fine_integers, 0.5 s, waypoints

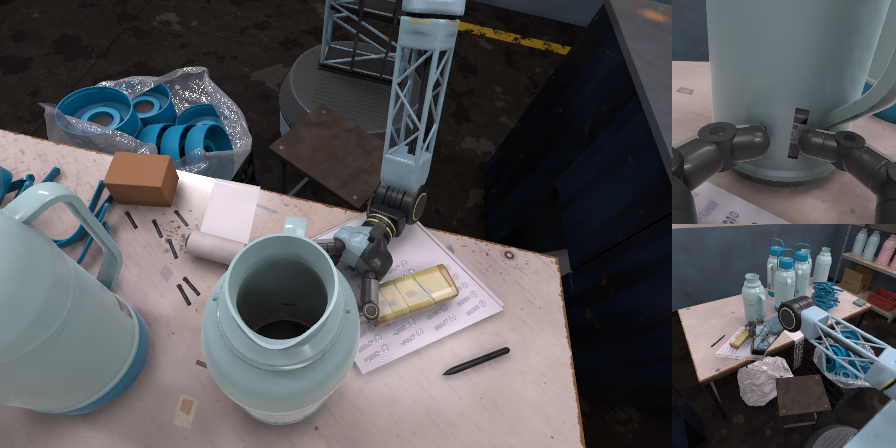R 1052 39 665, 92 -40 -1, -39 -92 6, 20, tips 0 -23 158, 30 125 157, 0 21 160, -30 120 161. Camera 1231 34 1237, -52 0 -85, -19 97 12
105215,3881,66460,19990,-3467,19474,2028,0,-2275,15788,3034,12483,15666,0,2083,16022,-3034,11981,16131

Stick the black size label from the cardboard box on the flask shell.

105263,3891,66450,19945,-3353,19456,2635,0,-2611,15785,3034,12493,15655,0,2361,16031,-3034,12406,15725
